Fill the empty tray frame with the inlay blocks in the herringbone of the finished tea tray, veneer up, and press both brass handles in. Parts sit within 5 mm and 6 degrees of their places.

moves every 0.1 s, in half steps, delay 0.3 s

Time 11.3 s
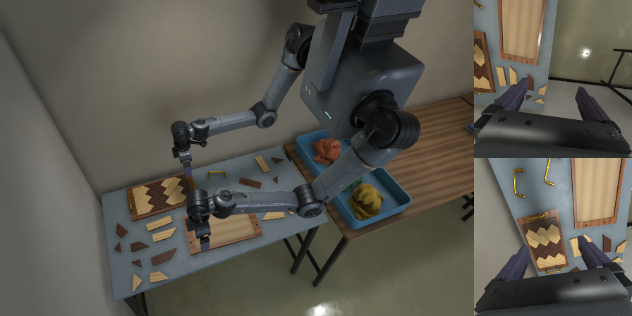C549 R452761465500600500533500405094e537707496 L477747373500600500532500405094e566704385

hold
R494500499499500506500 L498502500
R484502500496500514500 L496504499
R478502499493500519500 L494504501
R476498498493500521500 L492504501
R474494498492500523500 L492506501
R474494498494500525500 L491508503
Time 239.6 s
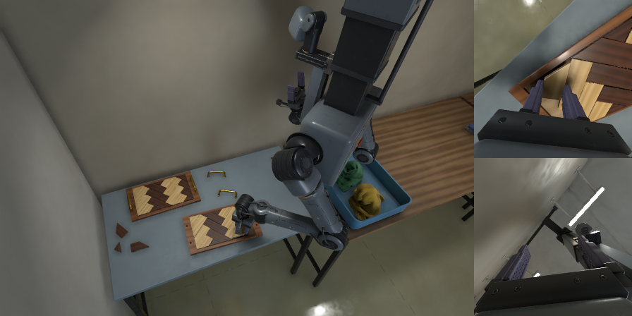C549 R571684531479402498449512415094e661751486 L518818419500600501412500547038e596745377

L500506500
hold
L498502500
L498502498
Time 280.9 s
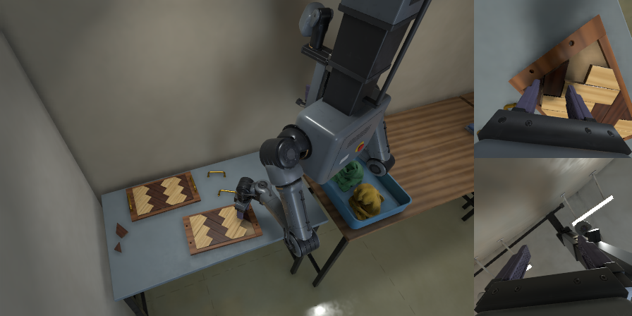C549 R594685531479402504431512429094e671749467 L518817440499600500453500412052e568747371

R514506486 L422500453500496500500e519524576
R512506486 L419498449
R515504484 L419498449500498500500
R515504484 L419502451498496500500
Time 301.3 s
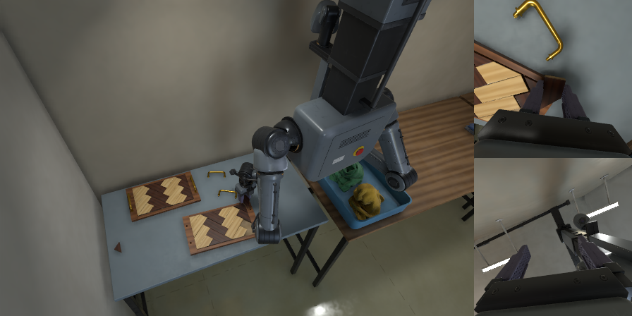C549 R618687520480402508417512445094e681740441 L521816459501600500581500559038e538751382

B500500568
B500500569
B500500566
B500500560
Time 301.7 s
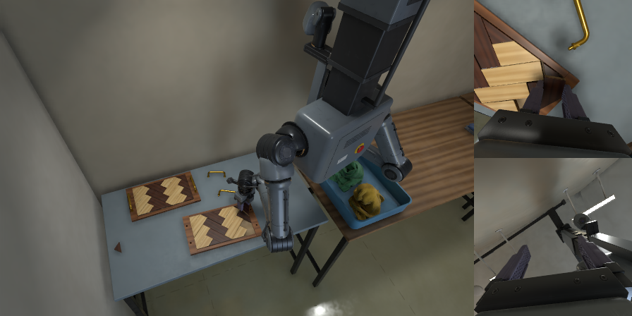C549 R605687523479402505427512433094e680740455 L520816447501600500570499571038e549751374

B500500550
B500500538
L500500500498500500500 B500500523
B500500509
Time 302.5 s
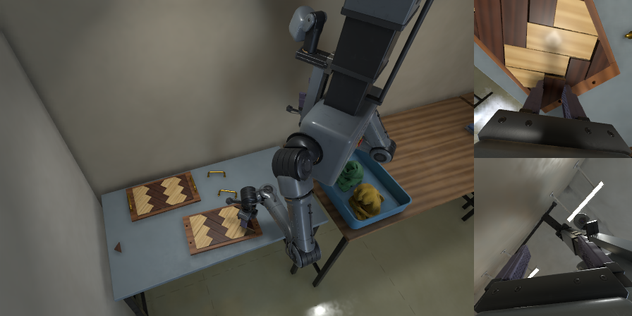C549 R583687523479402499449512415094e674740479 L522816427501600499547500588038e569751363

hold
hold
hold
hold
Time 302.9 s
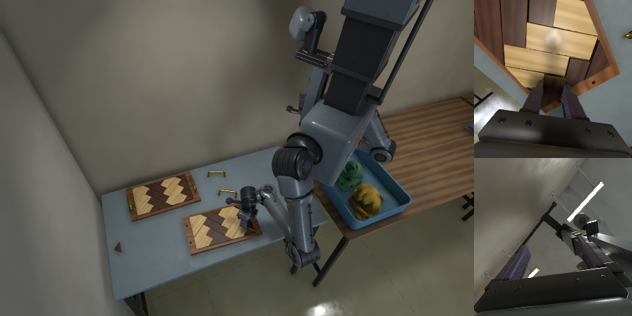C549 R583687523479402499449512415094e674740478 L522816427501600500547500588038e569751363

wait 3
L502502502
L504504503
L504506501500498500500
L502508500
L502506502
L502504500
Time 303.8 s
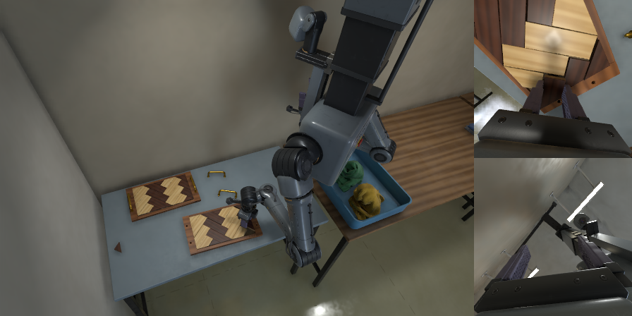C549 R583687523479402499449512415094e674740478 L523816427501600500547500588038e569751364

hold
hold
hold
hold
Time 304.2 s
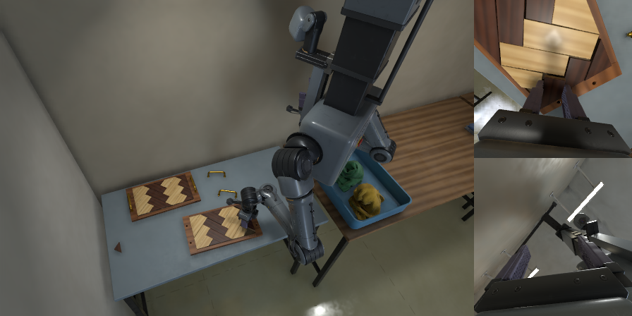C549 R583687523479402499449512415094e674740478 L523818427501600499547500588038e572751366

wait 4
L500502500
hold
L500504500
L500506500500502500500
L500506500
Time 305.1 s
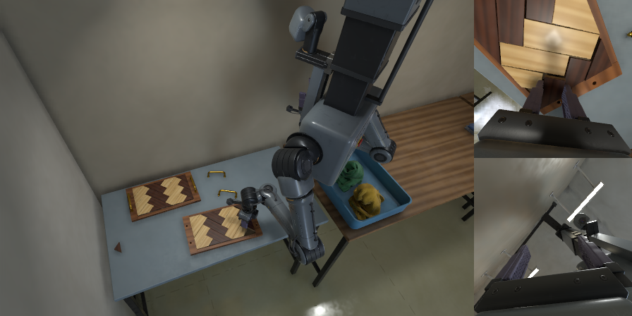C549 R583687523479402499449512415094e674740478 L523818427501600500547500588038e573751366

hold
L498504500
L498506500
L500506502
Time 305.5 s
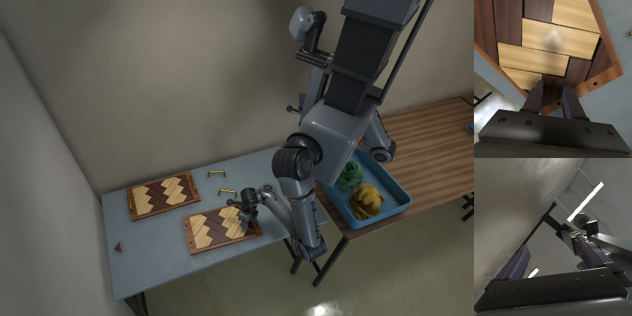C549 R583687523479402499449512415094e674740478 L523819427501600500547500588038e576752369

hold
hold
L502500502
hold
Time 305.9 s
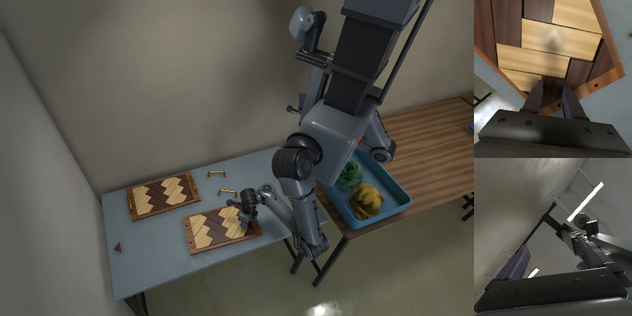C549 R583687523479402499449512415094e674740478 L523820427501600500547500588038e578752371

hold
hold
hold
hold
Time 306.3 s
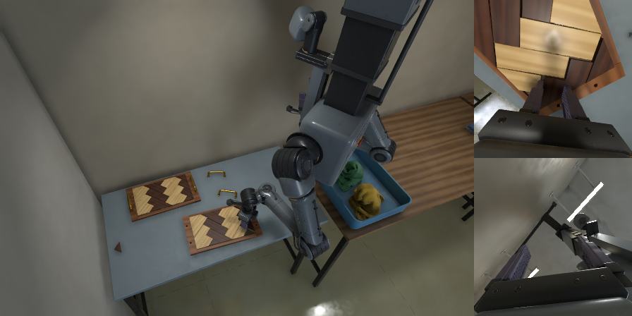C549 R583687523479402499449512415094e674740478 L523820428501600500547500588038e578752371

hold
hold
L500500500500500500514
L500500500500500500508
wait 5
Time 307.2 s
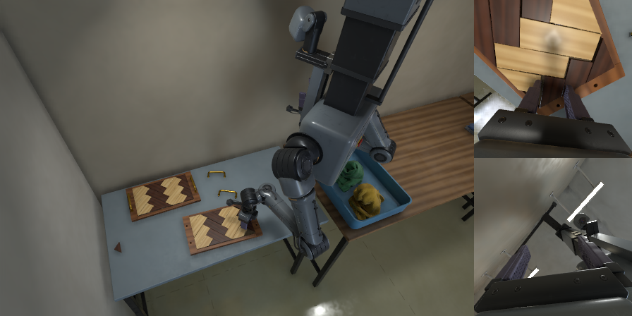C549 R583687523479402499449512415094e674740478 L523820428501600500547500588052e578752371

hold
L500496500
L498492498
L495482495
L489476490e468492461
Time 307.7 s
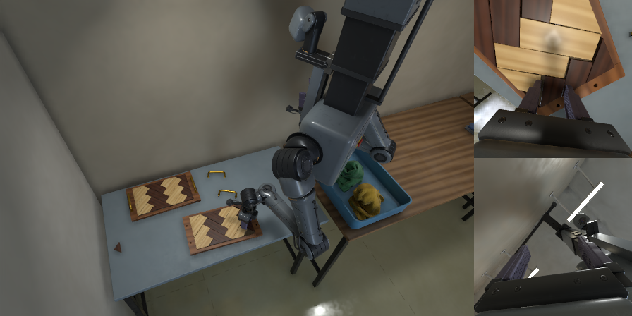C549 R583687523479402499449512415094e674740478 L523820428501600500547500588046e578752371

L466482468500502500500
L447492447500504500500
L437496438500504500500
L430498430500506500500
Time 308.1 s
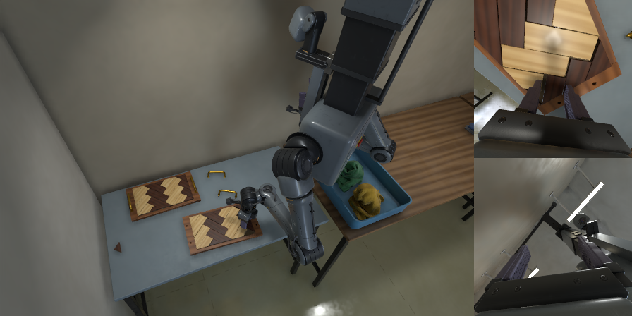C549 R583687523479402499449512415094e674740478 L522816427500600500547500588046e572751365

L429500424500506500500
L433502425498506500500
L434502427498506500500
L430500428500506502500
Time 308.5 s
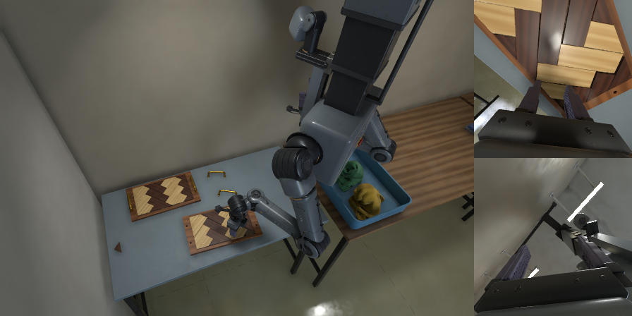C549 R583687523479402499449512415094e674740478 L508815413501600500551500586046e580753375

L430498430500506502500
L432498433498506500500
L442500442498504500500
L456502457500502502500
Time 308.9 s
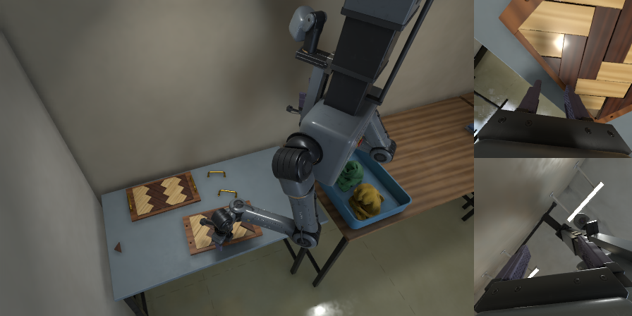C549 R583687523479402499449512415094e674740478 L493815397501600500554499584046e575757386

L479502480
hold
hold
hold
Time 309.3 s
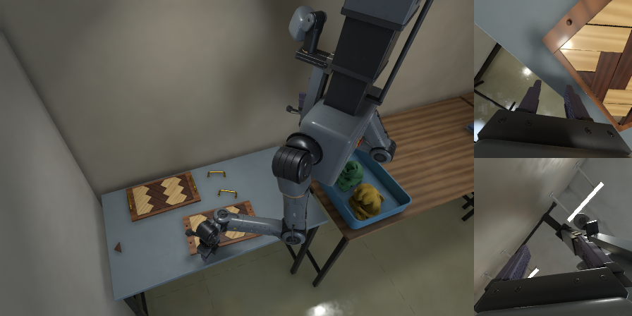C549 R583687523479402499449512415094e674740478 L480815384501600500557500582046e563760389

B500500499
B500500491
B500500478
B500500463
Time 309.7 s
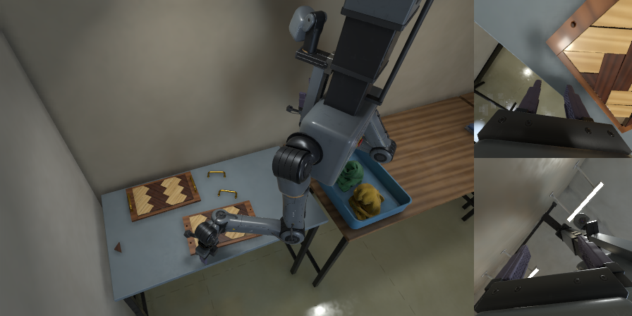C549 R583687523479402499449512415094e674740478 L480815384500600500557500582046e563761389

B500500450
B500500439
B500500433
B500500431
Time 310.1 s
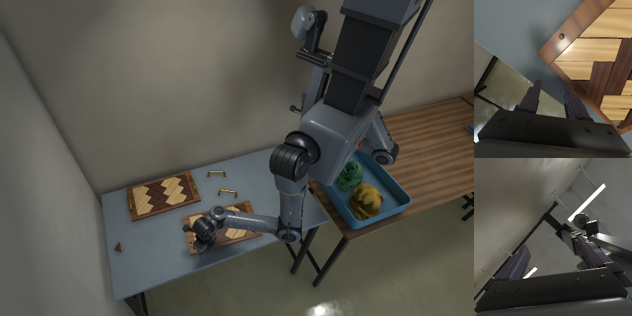C549 R588687524479402500443512418094e676740473 L476815391500600500562500578046e559761392

B500500433
B500500438
B500500447
B500500459
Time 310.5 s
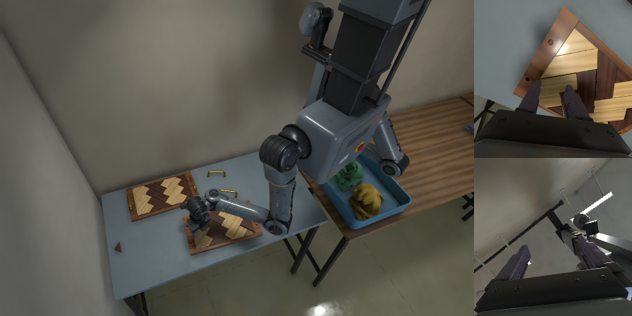C549 R604687523479402504428513431094e680740456 L468815416500600499577500564046e549761399

B500500474
B500500489
hold
hold
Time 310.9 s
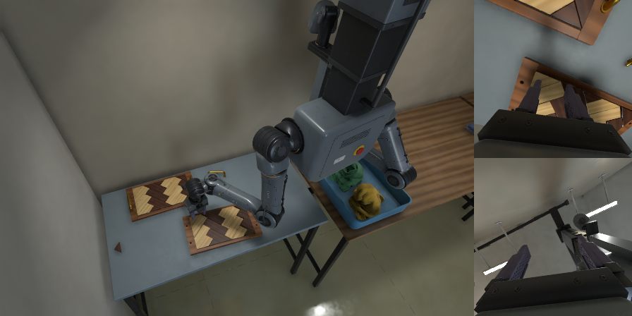C549 R617687520480402508418513444094e681740442 L465815437500600499586500550046e542761407

hold
hold
L486500484
L471498465
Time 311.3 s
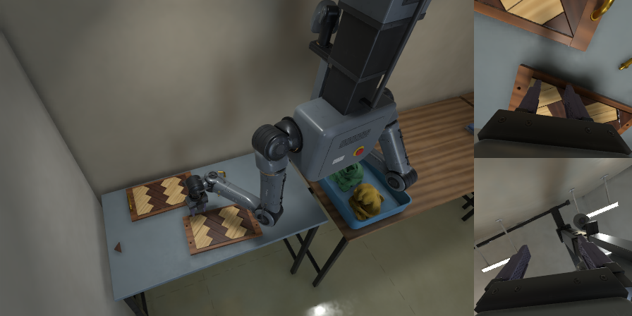C549 R618687520480402508417512446094e681740440 L464815439500600499587500549046e542761408

L453498450500502500500
L439500440
L433498435500502500500
L433496435
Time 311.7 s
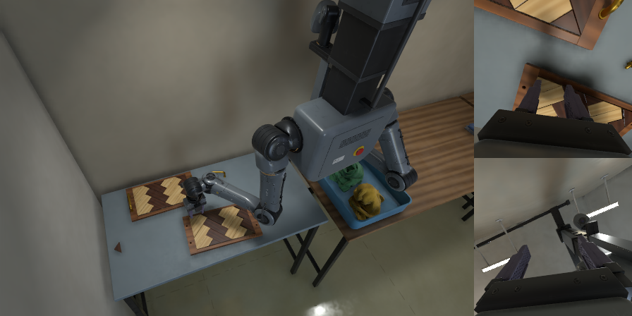C549 R618687520480402508417512446094e681740440 L461815436500600500587500549046e541761410

L431496435498504502500
L427496436
L424490444500502500500
L423484451500502500500
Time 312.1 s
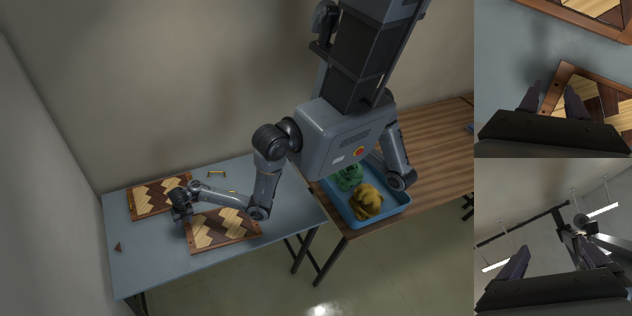C549 R618687520480402508417512446094e681740440 L447815422501600500588499547046e531762415

L418480457
L417476463500502502500
L417472473500504502500
L420470479
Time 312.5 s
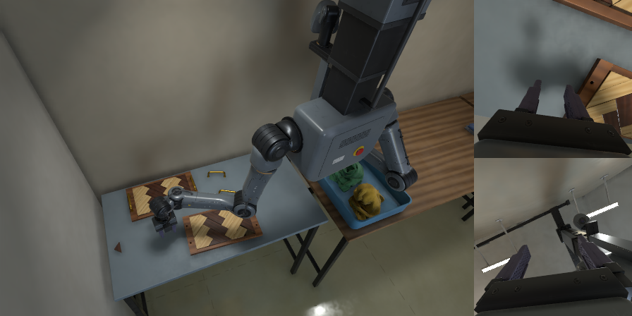C549 R618687520480402508417512446094e681740440 L431813409501600500589499545046e515760417

L417466485500502500500
L415460487
L415456487500502502500
L419456487
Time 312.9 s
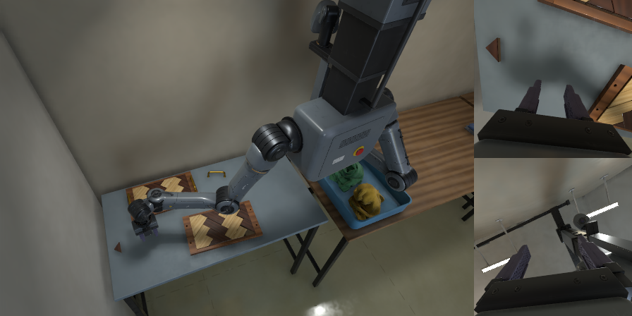C549 R618687520480402508417512446094e681740440 L412807403500600500590500544046e497753417

L425460486498502500500
L431462485
L445470487500502502500
L461482492
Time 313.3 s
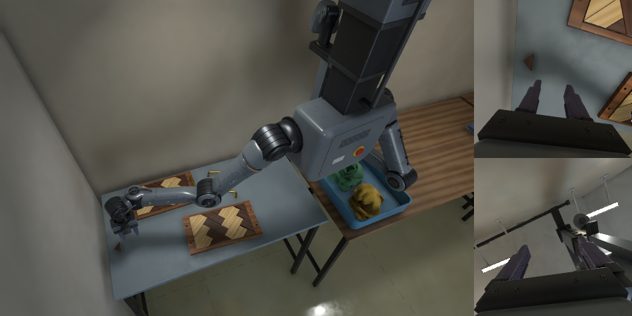C549 R618687520480402508417512446094e681740440 L394798400500600500591500542046e479741418

L474490496
L478490497
L484492496
L490494496
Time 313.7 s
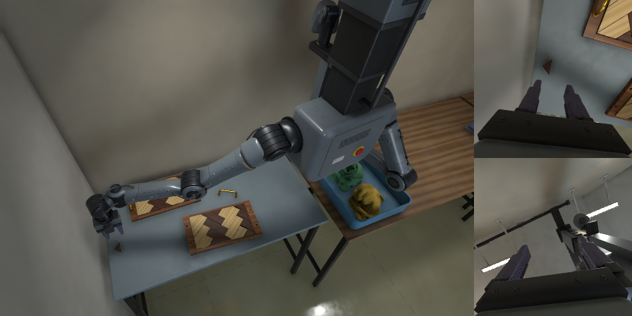C549 R618687520480402508417512446094e681740440 L381792397501600499591500541046e466727417

L496498499
hold
hold
hold
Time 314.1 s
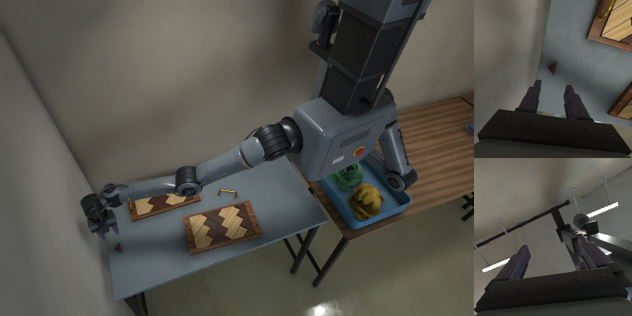C549 R618687520480402508417512446094e681740440 L378790396500600499591500541046e463722417

R500508500e500508500 L500508500e502510498
R500522500e500522500 L500522500e502524498
R500534500e500534500 L500536500e500536500
R500544500e500540500 L500546500e498538500
R500552500e502540500 L500550500e498538500
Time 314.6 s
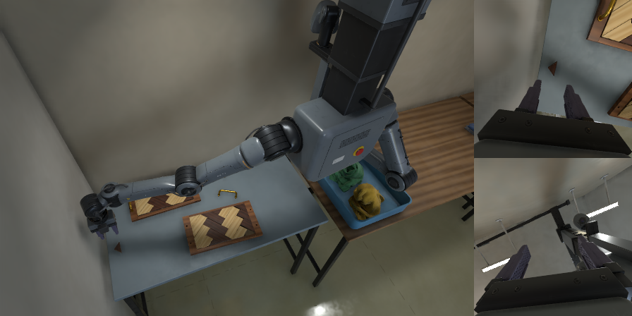C549 R618688520480402508417512446094e681740440 L377791396500600499591500541046e463722416

R500546500e502540500 L500544500e500538500
R500538500e500540500 L500538500e500540500
R500538500e500540500 L500540500e500540500
R500540500e500540500 L500540500e500540500
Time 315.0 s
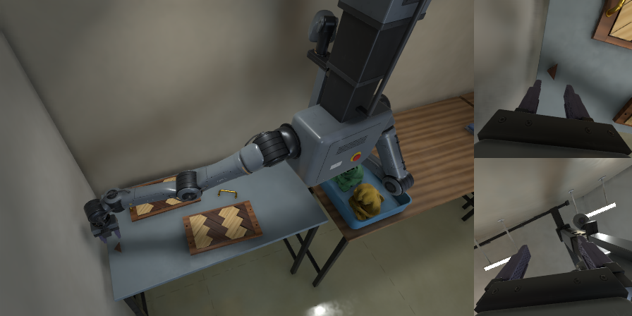C549 R618698520480402508417512446094e681749440 L378801396500600499591500541046e463730416

R500540500e500540500 L500540500e500540500
R500538500e500540500 L500538500e500540500
R500536500e500540500 L500536500e500540500
R500536500e500540500 L500536500e500540500
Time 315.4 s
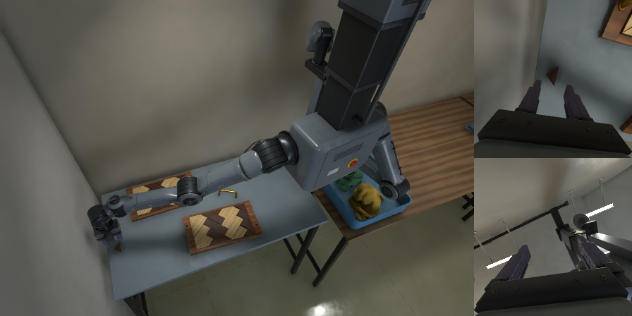C549 R618707520480402508417512446094e681758440 L378810396500600499591500541046e463739416

R500528500e498540500 L500530500e502542498
R500516500 L500516500
hold
hold
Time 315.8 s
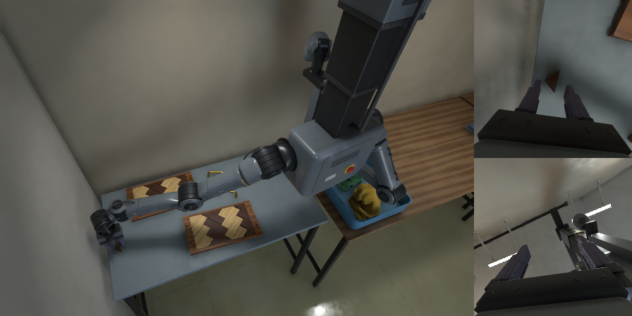C549 R618715520480402508417512446094e681767440 L378818396500600499591500541046e463748416

hold
L500500500
R500500500
hold
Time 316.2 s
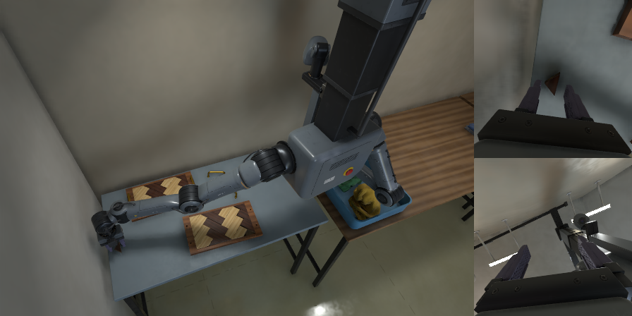C549 R618717520480402508417512446094e681769440 L378820396500600499591500541046e463751416

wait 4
L500504500500502500500
L498506500
L498506500
L498508498
L498510498
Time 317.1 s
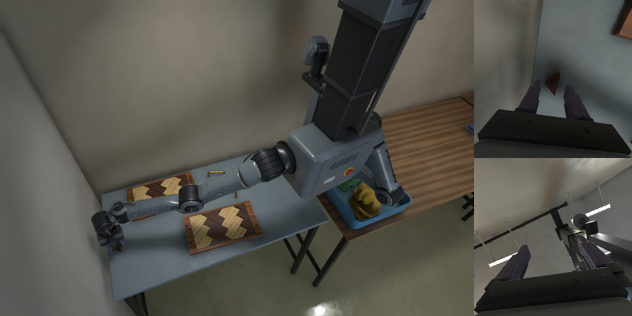C549 R618717520480402508417512446094e681769440 L377820396500600499591500541046e463751416

L498510498
L498508500
L498508500
L498508500
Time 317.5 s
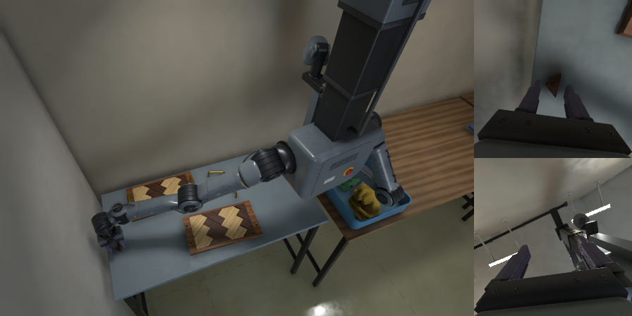C549 R618717520480402508417512446094e681769440 L377822396500600499591500540046e462750416

hold
L498502500
hold
hold
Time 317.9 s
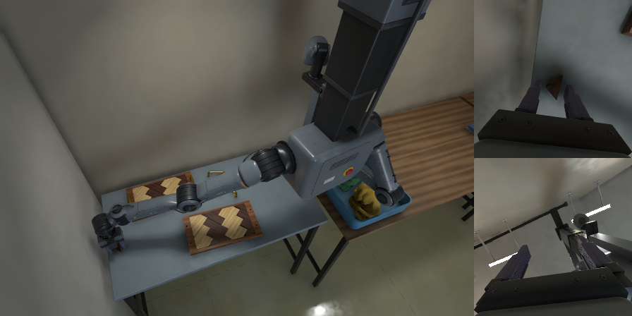C549 R618717520480402508417512446094e681769440 L377824396500600499591500540046e461748416

hold
hold
L500500500500502500495
hold
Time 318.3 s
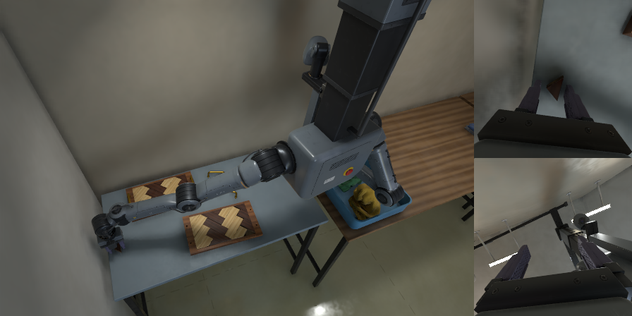C549 R618717520480402508417512446094e681769440 L376824396500600499591500540046e461747415

hold
hold
hold
L500500500500500500495
hold
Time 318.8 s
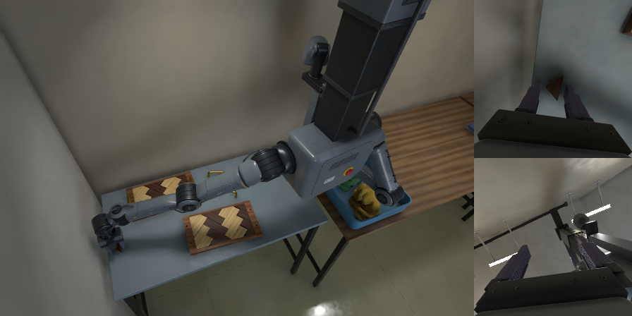C549 R618717520480402508417512446094e681769440 L376824396500600499592500540045e461748415

L500500500500500500495
hold
L500500500500498500495
hold
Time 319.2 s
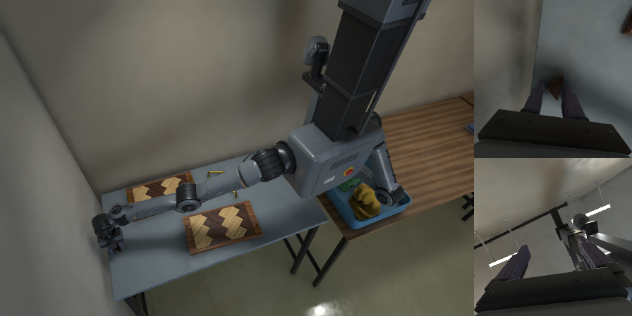C549 R618717520480402508417512446094e681769440 L376824396500600499592500540031e461748415

L500500500500500500495
hold
hold
hold
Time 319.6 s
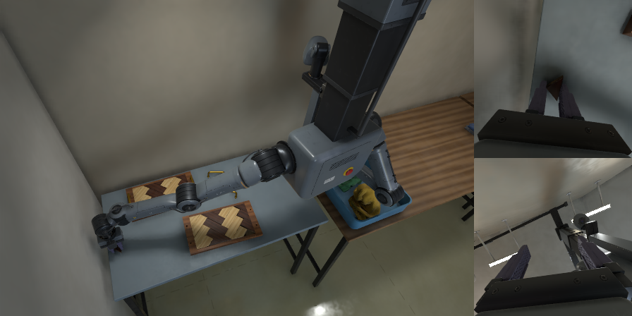C549 R618717520480402508417512446094e681769440 L376824396500600499591500540026e461747415

hold
L502498500
L502494500
L500490502
L500484502
L506478501
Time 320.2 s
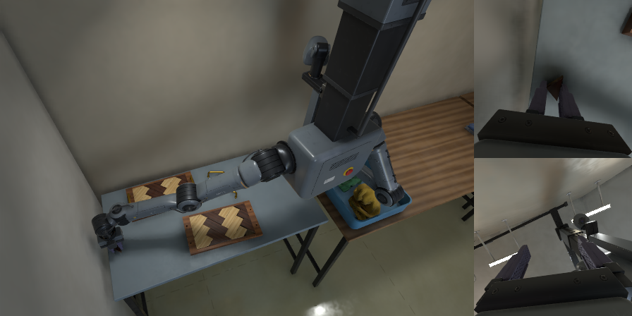C549 R618717520480402508417512446094e681769440 L377824396500600499592500540026e461748416

L512476502
L526484504
L536490506
L541496506
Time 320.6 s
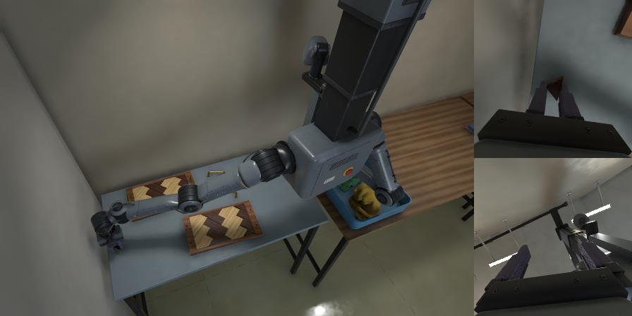C549 R618717520480402508417512446094e681769440 L377820396500600499592500540026e462751416

L541498508
L533498507
L525498506
hold
